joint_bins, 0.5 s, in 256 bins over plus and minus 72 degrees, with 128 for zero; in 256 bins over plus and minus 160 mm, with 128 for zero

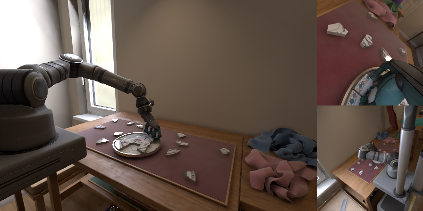R joints -37 72 -73 109 56 50 51, 420 -201 809, 7 18 -98, -29 -94 -19, 23, tips 14 15 91, 14 63 91, 5 37 54. Torso joints 526. Base. Camera -101 -534 1096, 85 49 -22, 50 -87 1

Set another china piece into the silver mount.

125 126 122 129 127 132 126 84 128 127 128 127 130 128 128 127 134 128 128 128 128
